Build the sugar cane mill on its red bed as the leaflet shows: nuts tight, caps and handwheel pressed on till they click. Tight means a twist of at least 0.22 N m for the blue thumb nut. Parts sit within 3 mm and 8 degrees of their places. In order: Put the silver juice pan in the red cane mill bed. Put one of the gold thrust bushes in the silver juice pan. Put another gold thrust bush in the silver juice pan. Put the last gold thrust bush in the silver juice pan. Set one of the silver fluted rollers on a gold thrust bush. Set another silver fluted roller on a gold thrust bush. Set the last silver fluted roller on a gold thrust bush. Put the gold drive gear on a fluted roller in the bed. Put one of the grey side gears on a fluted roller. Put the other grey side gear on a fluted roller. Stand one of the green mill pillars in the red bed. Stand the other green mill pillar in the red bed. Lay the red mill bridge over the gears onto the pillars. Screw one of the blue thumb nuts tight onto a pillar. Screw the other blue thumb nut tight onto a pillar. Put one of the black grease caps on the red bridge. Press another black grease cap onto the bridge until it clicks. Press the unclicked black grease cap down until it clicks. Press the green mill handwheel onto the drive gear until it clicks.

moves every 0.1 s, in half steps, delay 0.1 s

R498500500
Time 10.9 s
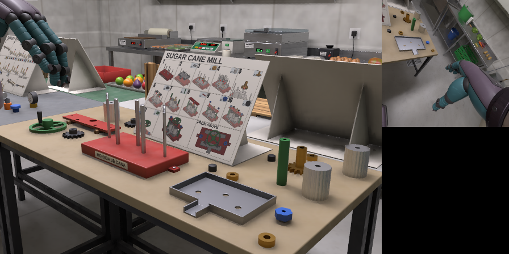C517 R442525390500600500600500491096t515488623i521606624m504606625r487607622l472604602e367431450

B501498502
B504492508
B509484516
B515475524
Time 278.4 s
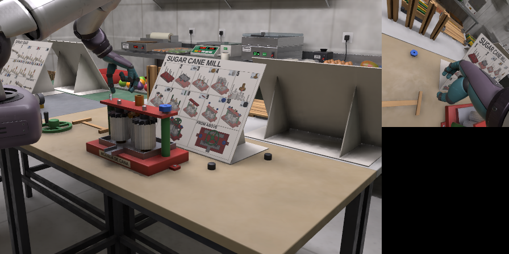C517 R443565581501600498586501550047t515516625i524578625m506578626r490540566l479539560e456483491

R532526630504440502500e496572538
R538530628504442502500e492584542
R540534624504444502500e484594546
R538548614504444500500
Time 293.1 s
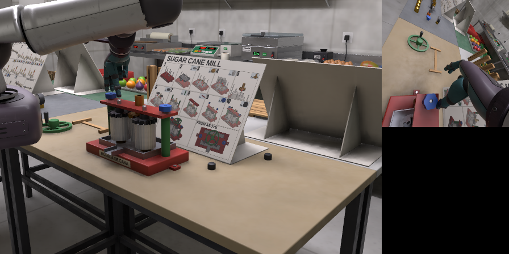C517 R441559543499600501461499592092t508492623i524600626m506599625r490540566l479539560e485496437

R500498490t506499500
R498496476t506501501
R492494464t506501501
R480496460t507501501
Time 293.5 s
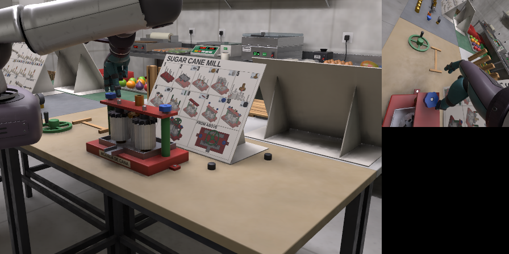C517 R441559541500600501461499592092t509493623i524600626m506599625r490540566l479539560e485495434

R468498468t509500501
R458498484t510502502e496484504
R456498502t510504502e496486522
R460498520t507507502e496490538
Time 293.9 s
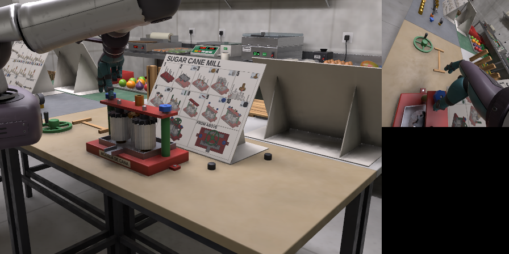C517 R436558537500600501461499592096t517488623i524600626m506599625r490540566l479539560e485493433

R466498520t504508502e496490534
R470498504t500506502e496488518
R484498478t497503501e498492488
R508498458t495500500e502500456
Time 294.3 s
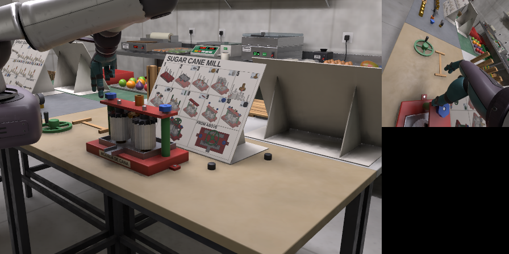C517 R431558539500600500461499592088t520496625i524600626m506599625r490540566l479539560e484491437

R536498456t496499499e504512442
R560498468t497498499e506524442
R558498476e506526452
R544498478e504520460
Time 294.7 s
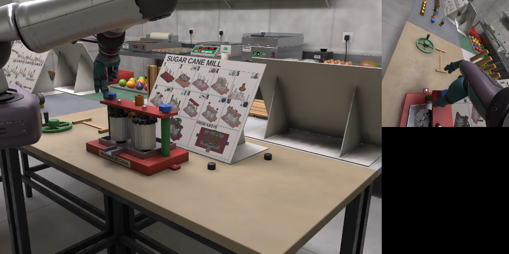C517 R438558533499600501461499592090t515495625i524600626m506599625r490540566l479539560e485494427

R524498476t500511500i500489500m500488500e500510468
R512498474e498506472
R506498480t500510499i500491499m500488500
R504496488t500509499i500491499m500488500
